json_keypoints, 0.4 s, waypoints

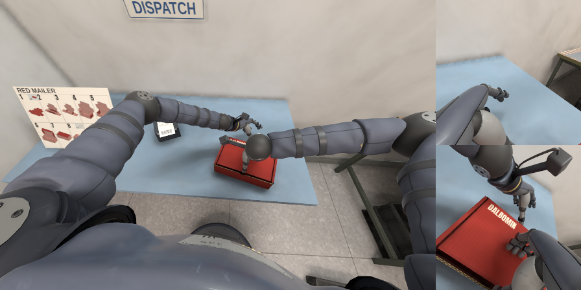R 427 -27 901, -19 2 -98, 98 -9 -19, 66, tips 15 7 124, 21 88 125, 4 87 125, -12 88 122, -28 90 109. L 622 -59 862, -13 -70 -70, -98 19 0, 96, tips 15 12 123, 24 -106 124, 6 -106 126, -10 -41 66, -21 -39 59. Base. Camera 120 17 1438, 56 14 -82, 24 -97 0
{"right": {"points": [450.6, -29.2, 1018.5, 385.5, -23.0, 909.1, 469.3, -30.7, 892.5], "thumb": [14.7, 6.6, 123.9], "index": [21.1, 87.6, 125.4], "middle": [4.4, 87.1, 125.3], "ring": [-12.4, 87.6, 121.9], "little": [-27.7, 89.6, 109.1]}, "left": {"points": [637.4, 24.3, 946.1, 564.5, -48.7, 861.7, 678.5, -70.3, 861.7], "thumb": [15.1, 11.8, 123.1], "index": [23.8, -105.8, 124.3], "middle": [6.0, -106.4, 125.6], "ring": [-10.2, -40.5, 65.6], "little": [-21.0, -38.7, 59.2]}, "base": [0.0, 0.0, 0.000]}

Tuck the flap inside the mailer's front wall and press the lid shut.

{"right": {"points": [450.3, -28.2, 1027.3, 383.8, -22.2, 918.5, 468.5, -30.1, 900.9], "thumb": [14.8, 6.5, 123.9], "index": [21.2, 89.4, 125.2], "middle": [4.4, 87.2, 125.2], "ring": [-12.5, 87.4, 121.9], "little": [-27.7, 89.7, 109.1]}, "left": {"points": [645.2, 34.4, 952.1, 581.3, -40.3, 867.7, 677.3, -58.5, 867.7], "thumb": [15.1, -4.2, 124.1], "index": [23.8, -91.8, 125.3], "middle": [6.0, -94.4, 124.6], "ring": [-10.2, -40.7, 65.6], "little": [-20.7, -38.7, 59.2]}}
